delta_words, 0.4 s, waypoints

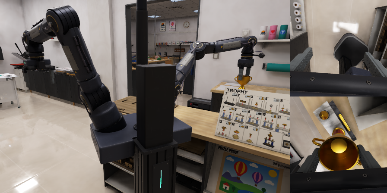R 638 189 1130, 0 100 0, -81 0 -59, 77. L -542 177 899, 0 100 0, 57 0 82, 110. Base. Camera 1361, 0 27 96, 100 0 0

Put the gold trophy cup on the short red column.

R down 5 away 1 close 10 L left 1 tipaway 0 B500500500
